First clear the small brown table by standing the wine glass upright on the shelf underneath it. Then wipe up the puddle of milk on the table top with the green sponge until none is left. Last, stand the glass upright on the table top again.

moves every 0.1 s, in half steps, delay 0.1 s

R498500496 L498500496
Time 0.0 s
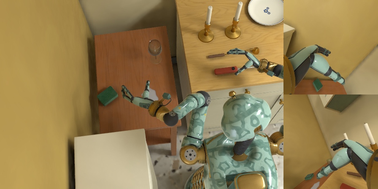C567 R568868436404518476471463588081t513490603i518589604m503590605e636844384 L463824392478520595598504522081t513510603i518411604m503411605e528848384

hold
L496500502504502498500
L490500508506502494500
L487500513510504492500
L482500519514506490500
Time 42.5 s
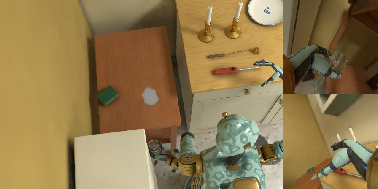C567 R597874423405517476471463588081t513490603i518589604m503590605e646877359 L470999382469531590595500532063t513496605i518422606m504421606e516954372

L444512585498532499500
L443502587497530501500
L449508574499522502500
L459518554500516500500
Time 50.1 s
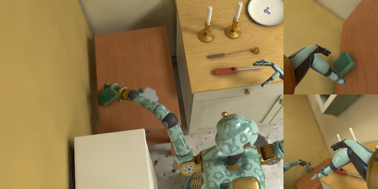C567 R596874423404517476471463588081t513490603i518589604m503590605e646877359 L424919426463593501566527430081t513511603i518412605m504410606e495878372

L493498510482508502500
L498498503489504502500
L500498500
hold
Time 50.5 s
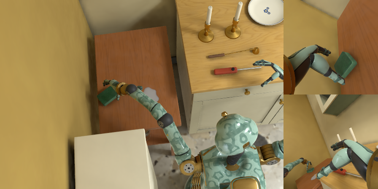C567 R596874423404517476471463588081t513490603i518589604m503590605e646877359 L422919428461591488561516423081t513511603i518412605m504410606e490885374

hold
hold
hold
L503502495
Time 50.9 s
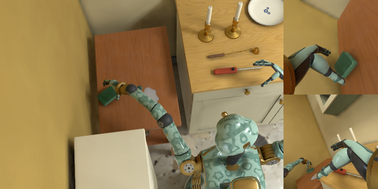C567 R596874423404517476471463588081t513490603i518589604m503590605e646877359 L422919428461592489561516423081t513511603i518412605m504410606e489885374

hold
hold
hold
L494508498
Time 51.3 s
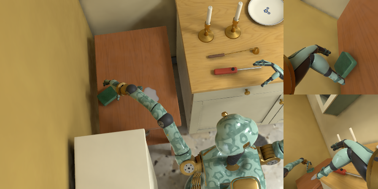C567 R596874423404517476471463588081t513490603i518589604m503590605e646877359 L422919428461591489561516423081t513511603i518412605m504410606e490885374

L486518500
L476536501
L467550500
L471550500
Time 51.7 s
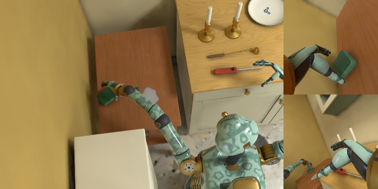C567 R596874423404517476471463588081t513490603i518589604m503590605e646877359 L419923429461592489561516423081t513511603i518412605m504410606e486889375

L482542498
L492528494
L499516494t500496502i500505501m500504500
L501510496t500488502i500512501m500512500
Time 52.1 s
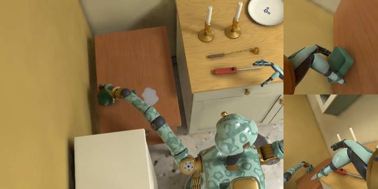C567 R596874423405518476471463588081t513490603i518589604m503590605e646877359 L414932429461592489561516423081t513511603i518412605m504410606e481897375

L502508494i500511500
L503504495500502500500t500489500i500507499m499511499
Lt500491500i500507499m499511500
Li500505500m500505500
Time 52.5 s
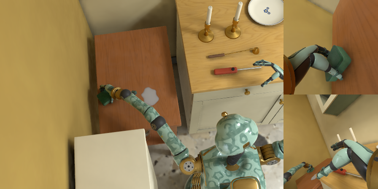C567 R596874423404517476471463588081t513490603i518589604m503590605e646877359 L414934429461592489561516422063t513499606i518424605m504423605e481897375

Lt500495498i500505500m500505500
L505494496t500498500i500501500m500501500
L507486497t500489500i500510499m500506499
L513478499t501475498i499519498m500511498
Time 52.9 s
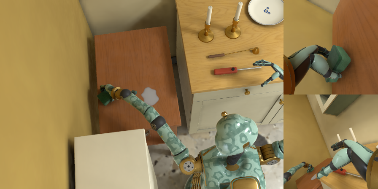C567 R596874423405518476471463588081t513490603i518589604m503590605e646877359 L414933429461592489561516422057t513497604i518427605m503427605e482897375

L516474498t502466494i499524496m500514497
L514478497t502468493i499522496m500514498
L511484498t501477494i500517496m500512498
L507492497t500489497i500511498m500509499
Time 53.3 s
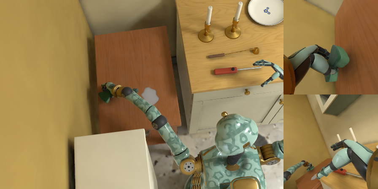C567 R596874423405517476471463588081t513490603i518589604m503590605e646877359 L416928430461592489560516422026t514478603i517442604m503438604e483894375

Lt500495499i501508499m500507500
Lt500497500i501506500
Lt500497500i500505500m500504500
Lt500496500i500504500
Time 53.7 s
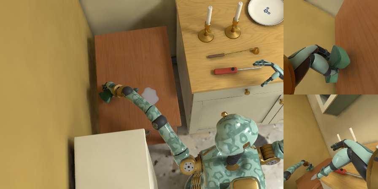C567 R596874423405517476471463588081t513490603i518589604m503590605e646877359 L416928430461592489561516422029t513484604i518442605m503441605e483894375

Lt500495499
Lt500495499i500504499
L503500495t500495499m500503500
Li500504499
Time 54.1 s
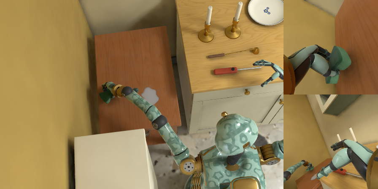C567 R596874423405517476471463588081t513490603i518589604m503590605e646877359 L416928430461592489561516422035t512488605i518441606m503441605e483894375

Lt500494500
hold
Li500504499
hold
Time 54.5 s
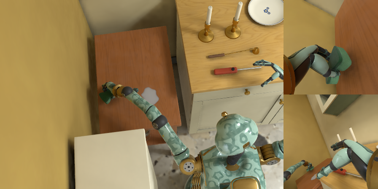C567 R596874423405517476471463588081t513490603i518589604m503590605e646877359 L416928430461592489561516422038t512491605i518440606m503441606e483893375

L511500498500502500500
L527500503500506500500
L550498512500512500500
L575498521500520500500
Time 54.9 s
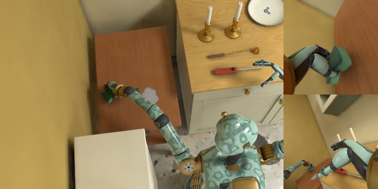C567 R596874423405518476471463588081t513490603i518589604m503590605e646877359 L419928431461592490559516421038t512491605i518440606m503441606e486891376

L592500527500524500500
L597502531501526498500t501492500
L599502532501528498500
L598502534500528500500
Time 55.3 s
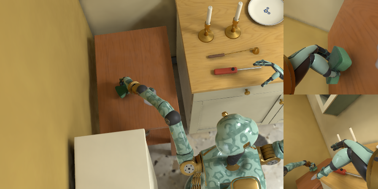C567 R596874423404517476471463588081t513490603i518589604m503590605e646877359 L440928438459591498542517411038t512491605i518440606m503441606e498881375

L598504534498528499500
L599508535499528497500
L588510530499526497500
L571514523499520497500
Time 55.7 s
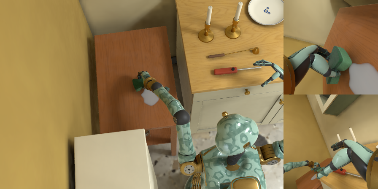C567 R597874423404517476471463588081t513490603i518589604m503590605e646877359 L462929446460591506522516404038t513491605i518440606m503441606e508876374

L547520512501514498500
L522528493
L508524469
L506514447
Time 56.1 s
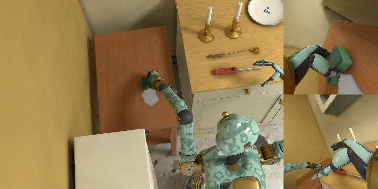C567 R597874423404517476471463588081t513490603i518589604m503590605e646877359 L471934447461591510514516402038t513491605i518440606m503441606e511876374

L510506435
L510504430
L509502432
L506502432
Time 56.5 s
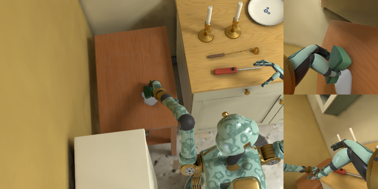C567 R597874423404517476471463588081t513490603i518589604m503590605e646877359 L474935433461591511514517402038t513491605i518440606m503441606e512868366

L506502432
L509502432
L501502436498500499500
L485502442
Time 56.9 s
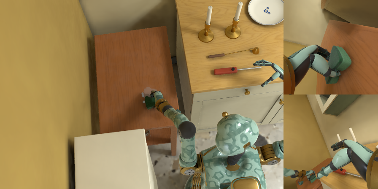C567 R597874423405517476471463588081t513490603i518589604m503590605e646877359 L475935419461591511513517402038t513491605i518440606m503441606e512862356

L472502467
L465502503
L465502532
L476502551
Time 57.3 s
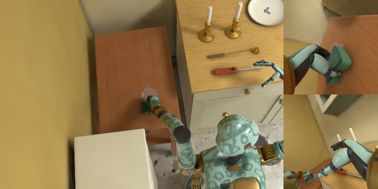C567 R597874423404517476471463588081t513490603i518589604m503590605e646877359 L469935415461592510514517402038t513491605i518440606m503441606e506861351

L487502563i500504500
L490502565
L490500565
L487500566
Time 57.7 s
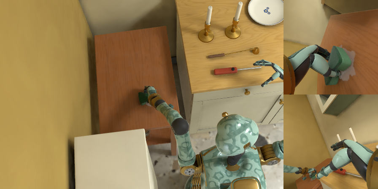C567 R597874423404517476471463588081t513490603i518589604m503590605e646877359 L467935429461592509514516402038t513491605i518440606m503441606e505866361

L487500563
L488494562
L489482550
L488468528
